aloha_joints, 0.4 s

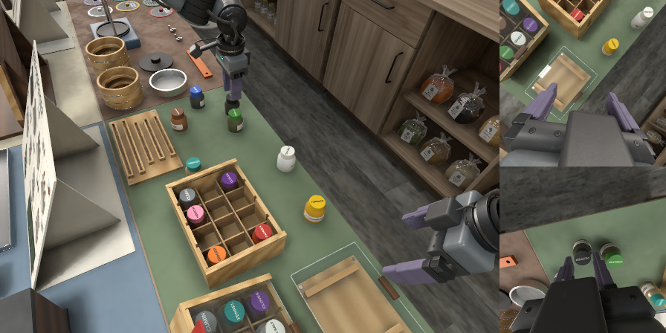R joints 33 48 -125 119 -11 -62 -12, 41 -200 879, 0 0 -100, 72 70 0, 38. L joints 30 40 -42 79 -80 -16 1, 430 228 969, -11 -41 -91, -97 25 0, 94. Torso joints 653. Base. Camera 711 61 1415, -61 -19 -77, -31 95 1
[0.530, 0.691, -0.725, 1.373, -1.402, -0.278, 0.024, 1.00, 0.572, 0.844, -2.182, 2.071, -0.185, -1.090, -0.212, 0.40, 0.653, 0.000, 0.000, 0.000]

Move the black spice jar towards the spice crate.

[0.530, 0.691, -0.725, 1.373, -1.402, -0.277, 0.024, 1.00, 0.556, 0.815, -2.182, 2.014, -0.167, -1.062, -0.216, 0.46, 0.653, 0.000, 0.000, 0.000]
